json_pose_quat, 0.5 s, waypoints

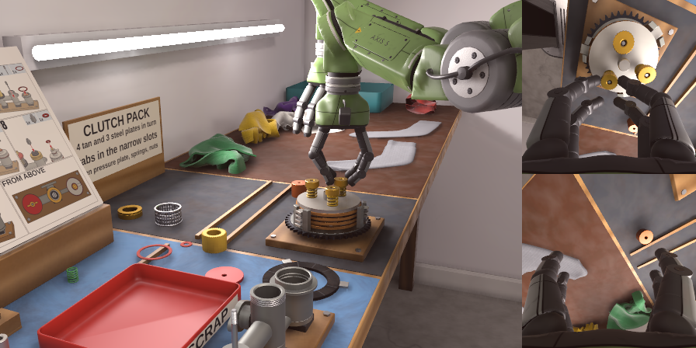R 415 -337 141, 0 0 -100, 63 78 0, 126, tips 18 -74 147, 18 74 146, -18 74 146, -18 -74 147. L 355 -97 101, -1 0 -100, 99 15 -1, 22, tips 19 19 146, 18 -19 146, -18 -15 146, -18 15 146. Base. Camera 248 833 391, 25 -92 -29, -96 -26 -1
{"right": {"position": [0.415, -0.337, 0.141], "rotation": [0.001, 0.333, 0.943, 0.001], "gripper": 0.126, "thumb": [0.018, -0.074, 0.147], "index": [0.018, 0.074, 0.146], "middle": [-0.018, 0.074, 0.146], "ring": [-0.018, -0.074, 0.147]}, "left": {"position": [0.355, -0.097, 0.101], "rotation": [0.004, -0.654, -0.757, 0.002], "gripper": 0.022, "thumb": [0.019, 0.019, 0.146], "index": [0.018, -0.019, 0.146], "middle": [-0.018, -0.015, 0.146], "ring": [-0.018, 0.015, 0.146]}, "base": [0.000, 0.000, 0.000]}

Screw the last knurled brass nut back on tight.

{"right": {"position": [0.416, -0.337, 0.141], "middle": [-0.018, 0.073, 0.147]}, "left": {"position": [0.357, -0.097, 0.101], "rotation": [0.001, -0.607, -0.794, 0.000], "gripper": 0.003, "thumb": [0.018, 0.000, 0.138], "index": [0.018, 0.010, 0.132], "middle": [-0.018, 0.013, 0.132], "ring": [-0.018, -0.013, 0.133]}}
